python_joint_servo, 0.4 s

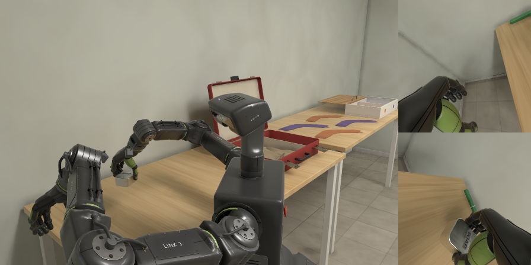R joints 106 41 -83 107 67 -99 56, 508 -187 149, -1 -26 -97, 100 0 -1, 53, tips 15 14 124, 21 82 125, 4 82 125, -12 81 122, -28 88 110. L joints 123 56 -96 111 85 -82 55, 476 230 184, 0 -1 -100, -100 0 0, 56, tips 15 -11 124, 21 -82 125, 4 -82 125, -13 -83 121, -28 -85 109. Torso joints 222. Base. Camera -59 840 628, 25 -93 -26, -97 -26 -2
right.servo_j([1.847, 0.710, -1.445, 1.868, 1.173, -1.726, 0.982])
right.gripper.move(0.053)
right.move_thumb(0.015, 0.014, 0.124)
right.move_index(0.021, 0.082, 0.125)
right.move_middle(0.004, 0.082, 0.125)
right.move_ring(-0.012, 0.081, 0.122)
right.move_little(-0.028, 0.088, 0.110)
left.servo_j([2.149, 0.984, -1.669, 1.944, 1.483, -1.437, 0.966])
left.gripper.move(0.056)
left.move_thumb(0.015, -0.011, 0.124)
left.move_index(0.021, -0.082, 0.125)
left.move_middle(0.004, -0.082, 0.125)
left.move_ring(-0.013, -0.083, 0.121)
left.move_little(-0.028, -0.085, 0.109)
torso.move(0.222)
base.move(0.000, 0.000, 0.000)

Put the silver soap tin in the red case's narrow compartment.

right.gripper.move(0.038)
right.move_thumb(0.016, 0.040, 0.119)
right.move_index(0.021, 0.068, 0.123)
right.move_middle(0.004, 0.074, 0.124)
right.move_ring(-0.013, 0.077, 0.121)
right.move_little(-0.028, 0.089, 0.110)
base.move(-0.026, -0.065, -0.045)
